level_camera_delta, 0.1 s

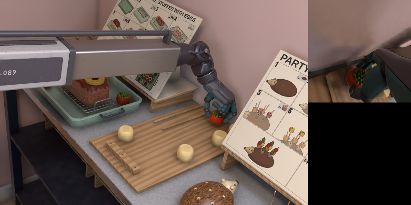R 294 687 1085, -1 100 -5, 96 0 -30, 44, tips 15 16 122, 24 75 123, 6 74 123, -8 28 66, -17 30 58. Base. Camera 731, 6 52 85, 99 -12 0

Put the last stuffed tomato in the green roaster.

R500493500500500500485t501513498i499493499m500494499r500500498l500501500 B500500500
